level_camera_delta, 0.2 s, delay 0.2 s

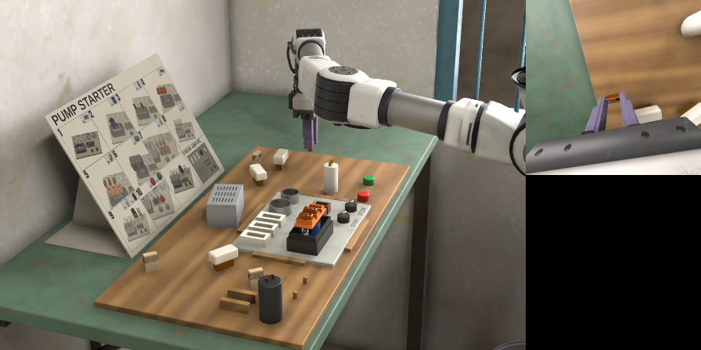R 88 731 1810, 1 100 0, -31 1 -95, 23. Camera 791, -1 41 91, 100 3 0

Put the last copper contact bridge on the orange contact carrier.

R496450393500452500491
